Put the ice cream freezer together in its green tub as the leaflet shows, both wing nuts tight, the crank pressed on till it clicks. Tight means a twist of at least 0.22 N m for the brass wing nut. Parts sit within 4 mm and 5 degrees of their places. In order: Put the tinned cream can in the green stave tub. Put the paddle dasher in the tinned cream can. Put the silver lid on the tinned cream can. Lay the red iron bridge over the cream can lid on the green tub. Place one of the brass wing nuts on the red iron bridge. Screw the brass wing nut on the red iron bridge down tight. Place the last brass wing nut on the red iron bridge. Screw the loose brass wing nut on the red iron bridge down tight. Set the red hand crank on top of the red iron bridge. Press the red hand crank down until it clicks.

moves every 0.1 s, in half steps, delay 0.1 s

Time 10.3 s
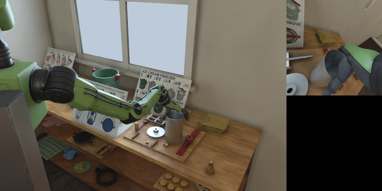C527 R541687544500600500599500514096t515474615i521618616m504619618r487619614e482632474

Ri500496503m500494503r500496503
Ri500494504m500494503r500495503
Ri500499501m500494503r500495503
Rr500495503
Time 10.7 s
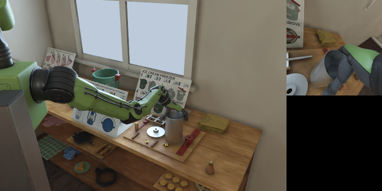C527 R541687544500600500599500514096t515471613i521615619m504612622r488614617e482632474

Rm500495502r500496503
Ri500499500m500495502r500496503
Rm500496501r500495502
Rm500496501r500493501
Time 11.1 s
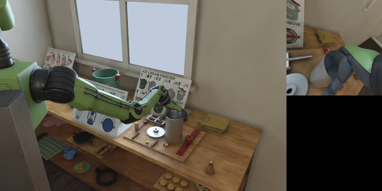C527 R541687544500600500599500514096t515471613i521616619m504606625r488609621e482632474

Rt500504502i500495502m500498500r500496500
Rt500516508i500488505m500494501
Rt501529511i499480506m500489501
Rt502532510i499479506m500486501
Rt502528507i499479505m500483500r500499500
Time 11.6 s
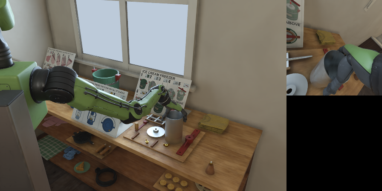C527 R541687544500600500599500514096t514480618i521610621m504603626r488604622e482632474

R500498500t502527505i499479505m500482500r500497500
R502462500500506498500t500525504i499478505
R504418501500514498500
R507386504500514498500
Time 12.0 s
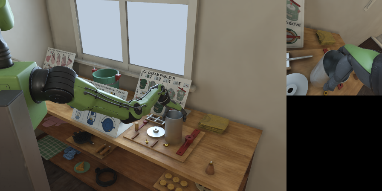C527 R541685544500600500599500512096t517488621i521608622m503603626r488601622e483632474

R505376505500510498500
R505378505t497521503m501481500
R503384505
R504386503
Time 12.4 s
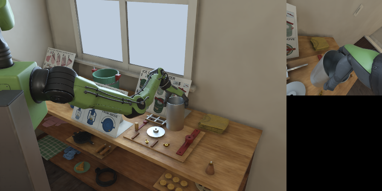C527 R542661546501600500600499505096t517488622i521608621m503603626r488601622e487625477

R500386500500498500500t496520503m502480500
R497386495500496500500
R493386493500494500500
R492386490500494500500
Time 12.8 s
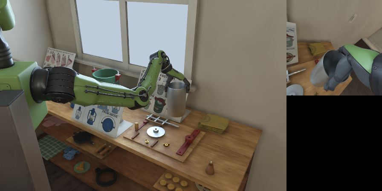C527 R543638546501600500600499506096t516488622i522608622m504603626r488601622e490617480

R492392488502494502500t496519503
R493430493
R497470495
hold
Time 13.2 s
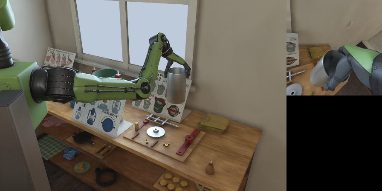C527 R541617544500600501600500510096t515488621i522608622m504603626r488601622e492608483

Rt498518503i498476505m501479500
B500500501
B500500508
B500500520
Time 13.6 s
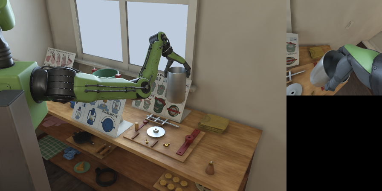C527 R541617544500600501600500510096t514488621i522607622m504603626r488601622e492608483

B500500528
R495498503 B500500522
Rt499518502i498476506m500477500 B503500511
R501496496 B510500510
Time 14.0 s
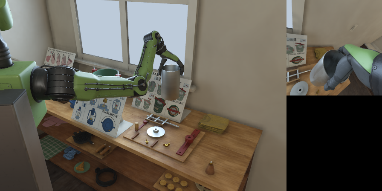C527 R533617554500600501599500516096t515488622i522609621m505604626r488601622e488608490

B520500519
R497498505 B531501531
Rt497518502m502474500 B542502541
B551502550
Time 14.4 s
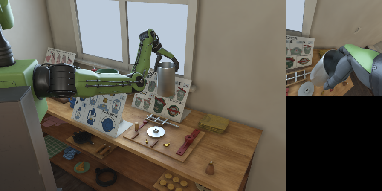C527 R526617568500600502598500521096t517489623i521612620m503605626r488601621e483608503

R493500507 B558503556
R496498499500500498500 B563503562
Rt496518502i499471507m501475500 B567504565
B569504567
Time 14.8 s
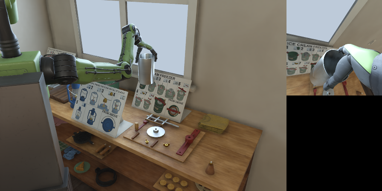C527 R497617613500600501593500537096t517488623i521613620m505605626r488601621e466608541

B569504568
B567504565
Ri498470507 B564504562
B559503557
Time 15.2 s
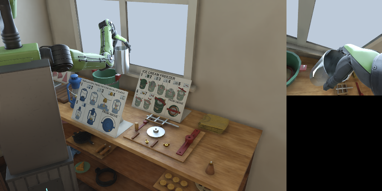C527 R452618661500600501584500554096t517488623i522612620m505605626r488601621e436609583

B551503549
B542502541
B533502531
R506492493 B522501520
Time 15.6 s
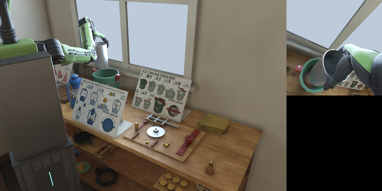C527 R412618690500600501575500567096t517488623i522612620m505605626r488601621e408609611

R506492493t495519502i499469507m501476500 B511501509
R507492493
R507492493
hold
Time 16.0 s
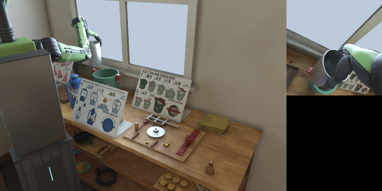C527 R401618697500600501572499569096t516488623i523612620m505605626r488601621e401609618

Ri498468507m501475500r500501500
hold
Rt497519502i497468507m501476500r500499500
hold
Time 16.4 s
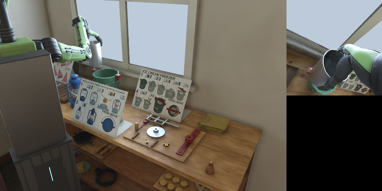C527 R402617697500600501572499569096t516488623i523612620m505605626r488602622e401608618

hold
Ri498467507m500475500r500502500
hold
R509498498500504500500m501476500r500499500 B500500500
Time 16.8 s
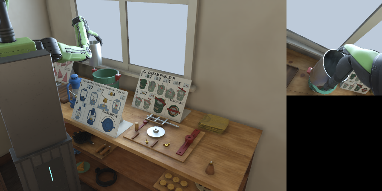C527 R402617696499600501572499569096t516488623i522612620m505605626r488601621e401608618

R540504492496512497500
R570512488495522497500
R576522489496528499500
R565530491498528500500m500475500r500502500
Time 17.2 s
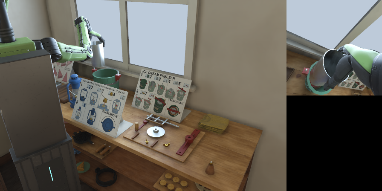C527 R409619695501600499578500563096t516488623i522612620m505605626r487601621e404607617

R544534493500522498500
R526530495500516498500m500476500r500499500
R509516496
R503502496
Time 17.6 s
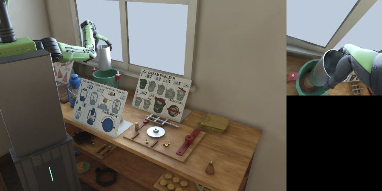C527 R420626695501600498587500549096t516488623i522612620m504605626r487602621e408608615

Rm501475500r500502500
Rr500498501
Rm501476500r500494501
hold
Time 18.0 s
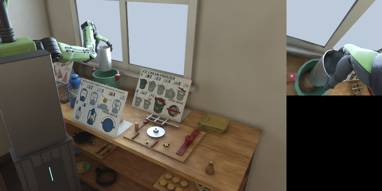C527 R420627694501600498587500549096t516488623i522612620m504605626r487601622e408608615

R498496498m501475500r500497500
R499494496r501499500
hold
R498496498
hold
R498498498
R498524500500504500500
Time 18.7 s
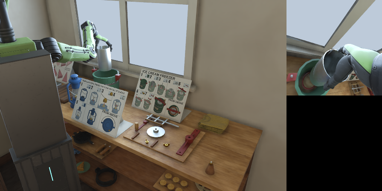C527 R420626694501600498587500549096t516488623i522612620m504605626r488600622e408608615

R498564502500508500500
R498590502500510500500
R500594500500510500500
R500592498
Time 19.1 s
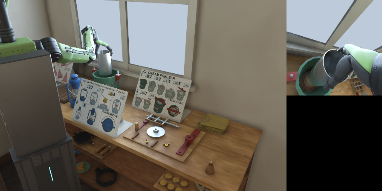C527 R420638695501600498590500544096t516488623i522612620m505605626r488600622e407612614

R498592498502504500500
R498590498502500500500
R498590498500496500500
R500586498500492500500
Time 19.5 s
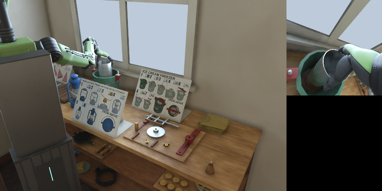C527 R420658695501600498591500542096t516488623i522612620m505605626r488600622e406619611

R500578500502490500500t497520502i497468507m501476500r501497501
R498564500502490500500
R498546498502490500500
R498530498500492500500
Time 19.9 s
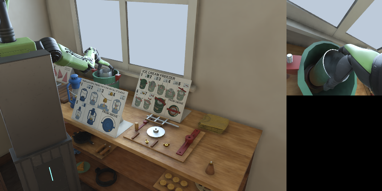C527 R420676695501600498588500547096t517488623i522612620m505605626r488600622e404624609

R498520500500494500500
R500516500502496500500
R500514498502496500500
R498510498
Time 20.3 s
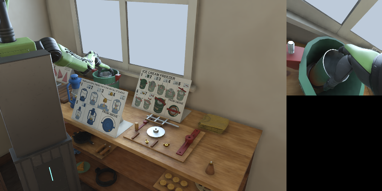C527 R420682695501600498586500551096t517488623i521612620m505605626r488600622e404626608

Rr500496501
hold
hold
R500498500t499515503i499480506m501485501r501498500
Rt499503501i500495502m500496501r500499500
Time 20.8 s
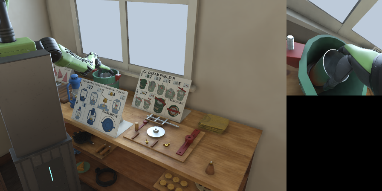C527 R420683694501600499585500552096t517488623i521612620m505605626r488600622e404627607

Rt500499500i500501500m500501500r500501500
Rt499499500i500501499m500502499r500503500
Rt499499500i500502499m500503498
Rt499498499i500504496m500505496r500507498
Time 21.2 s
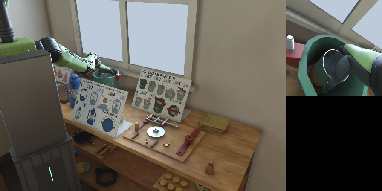C527 R420683695501600499585500552096t517483622i522615619m504607626r487601622e403626607

Rt499489494i499511491m500510492r500511495
Rt498488492i499512489m500512490r500515492
Rt498493495i499507495m500507495r500510494
Rt498499498i500499501r500507496
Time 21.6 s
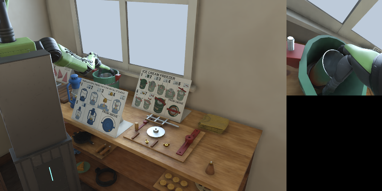C527 R420683694501600499585500552096t516475617i521624611m504617618r488612618e403626608

Rt500502501i500494506
Ri500492506
Rt501501500
hold
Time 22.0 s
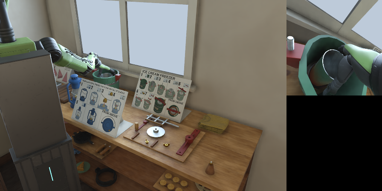C527 R420683694501600499585500552096t515474616i521622614m504619617r487619614e403626607

Ri500499501
hold
hold
hold
R498458500500508500500
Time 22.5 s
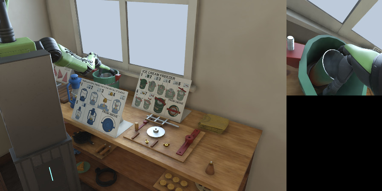C527 R420683694501600499585500552096t515475616i521619616m504619617r487619614e403626607

R500416500500516500500
R502394502500518500500
R502398498502514500500
R514404501511512496500
